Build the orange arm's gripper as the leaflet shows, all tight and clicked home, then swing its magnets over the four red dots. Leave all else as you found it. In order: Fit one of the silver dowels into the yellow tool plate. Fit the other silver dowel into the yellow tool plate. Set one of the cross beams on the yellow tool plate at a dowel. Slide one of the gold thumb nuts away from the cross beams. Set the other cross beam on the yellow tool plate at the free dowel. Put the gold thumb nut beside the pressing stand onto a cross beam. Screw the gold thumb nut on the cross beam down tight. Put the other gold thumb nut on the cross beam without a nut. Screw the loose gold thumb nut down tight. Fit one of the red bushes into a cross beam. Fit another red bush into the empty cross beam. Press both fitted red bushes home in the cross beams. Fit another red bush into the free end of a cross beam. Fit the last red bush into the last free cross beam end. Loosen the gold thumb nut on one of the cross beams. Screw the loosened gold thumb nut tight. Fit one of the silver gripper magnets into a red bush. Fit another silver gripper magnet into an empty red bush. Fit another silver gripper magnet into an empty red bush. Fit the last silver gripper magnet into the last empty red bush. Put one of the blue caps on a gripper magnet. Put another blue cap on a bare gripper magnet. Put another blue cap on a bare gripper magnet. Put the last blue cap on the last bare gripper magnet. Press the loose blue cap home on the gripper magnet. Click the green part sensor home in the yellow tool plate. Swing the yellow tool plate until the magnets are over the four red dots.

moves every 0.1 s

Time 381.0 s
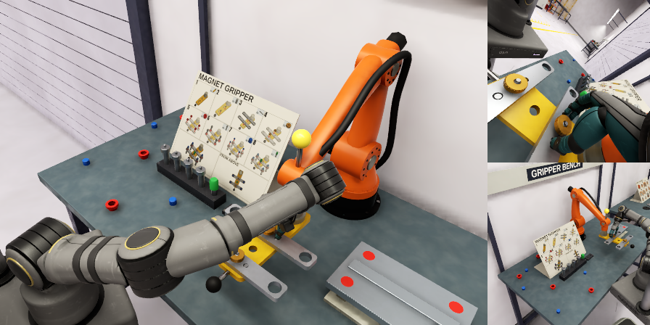C536 R519653401500600500433500574044t512511604i517568606m504568605e471618350

hold
hold
hold
Rt500505500i500495499m500495500
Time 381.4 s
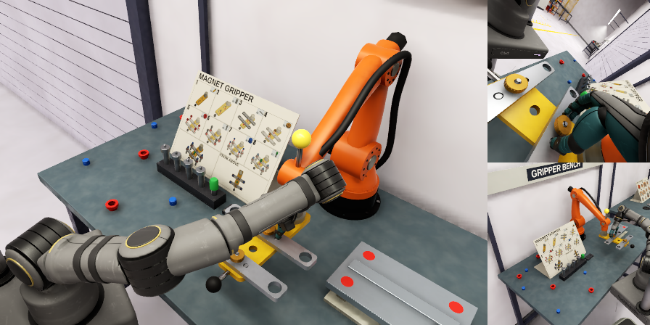C536 R519652401500600500433500574044t512511604i517568606m504568605e471618350

hold
Rt500505500i500495500
Rt500504500i500496500m500495500
Rt500504500i500496500m500495500
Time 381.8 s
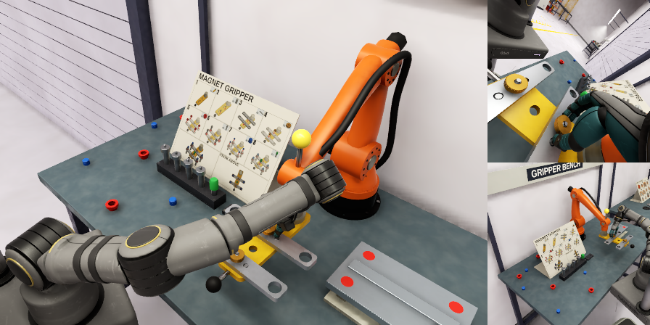C536 R519652401500600500433500574033t513517605i517562605m504562605e471618350

Rt500504500i500495500
Rt500504500i500495500m500495500
Rt500504500i500496500m500495500
Rt500499500i501500500
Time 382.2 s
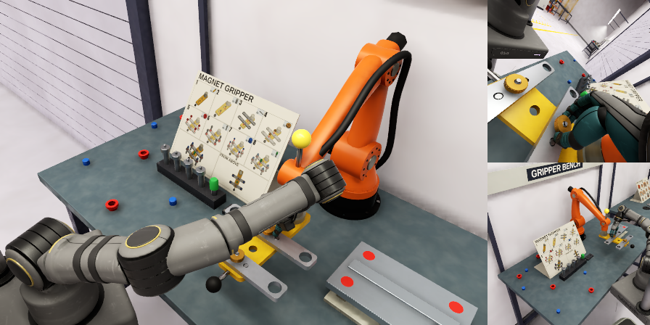C536 R519652401500600500433500574025t512519605i517558605m504556605e471618350

Rt500499500m500495500
Rt501505499i500497499m500499499
Rt501513497i499492498m500497498
Rt501516496i499490498m500497498
Rt501514497m500496499
hold
Rt502513497
R500500500500503500500m500495498
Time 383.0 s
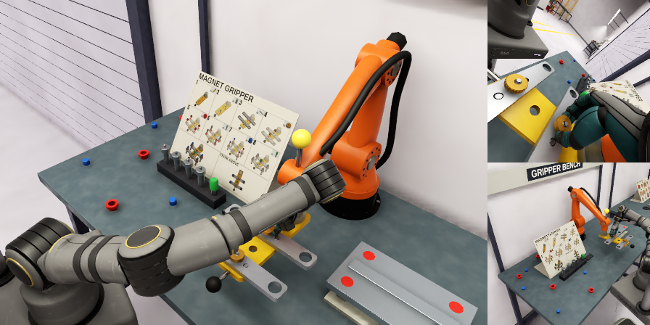C536 R519652401500600500433500574022t512521604i518557605m504555605e471618350

R500500500500509500500t502514496i500491497
R500500500500519500500i500490497
R500500500500529500500t502515496e481487473
R500500499500537500500
